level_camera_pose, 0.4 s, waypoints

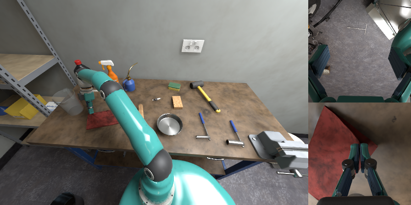R -405 553 443, -5 92 -39, -75 22 62, 2. L -354 399 -275, 0 100 0, 75 0 66, 96. Camera 595, 0 73 69, 100 0 0
R399638361495592461425522562002 L412600181500600500575500566096

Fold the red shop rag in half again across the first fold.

R396641363498591458422525558000
